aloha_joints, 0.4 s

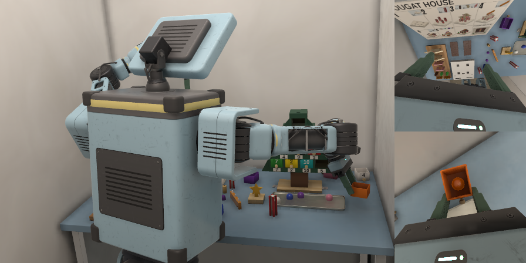R joints 87 43 -98 72 -116 88 -56, 533 -426 83, 1 -45 -89, -100 -1 0, 49. L joints 120 44 -88 82 -76 110 -139, 480 297 415, 0 0 -100, 0 -100 0, 110. Torso joints 518. Base. Camera -937 -794 765, 78 55 -28, 55 -83 -8
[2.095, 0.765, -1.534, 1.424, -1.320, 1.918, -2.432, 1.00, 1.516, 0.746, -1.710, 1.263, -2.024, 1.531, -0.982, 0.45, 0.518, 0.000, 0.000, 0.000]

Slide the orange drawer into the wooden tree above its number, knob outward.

[2.096, 0.765, -1.534, 1.425, -1.320, 1.918, -2.431, 1.00, 1.540, 0.805, -1.734, 1.432, -2.088, 1.465, -1.137, 0.40, 0.518, 0.000, 0.000, 0.000]
